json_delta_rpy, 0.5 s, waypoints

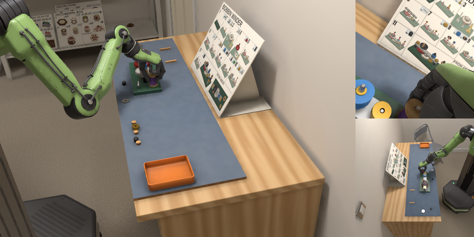R 486 -338 63, 5 1 -100, 71 -71 3, 17, tips 15 29 125, 24 61 126, 6 59 125, -10 43 56. Base. Camera -562 -1234 780, 66 50 -55, 57 -82 -6

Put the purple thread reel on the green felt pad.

{"arm": {"position": {"x": -0.1, "y": -0.3, "z": 2.5}, "rotation": {"roll": -0.1, "pitch": 0.3, "yaw": 0.1}, "grip": 0.24, "thumb": {"thumb_x": -0.3, "thumb_y": -3.6, "thumb_z": 0.2}, "index": {"index_x": 0.3, "index_y": 3.7, "index_z": 0.2}, "middle": {"middle_x": 0.0, "middle_y": 3.9, "middle_z": 0.2}, "ring": {"ring_x": 0.0, "ring_y": -0.5, "ring_z": 0.1}}}
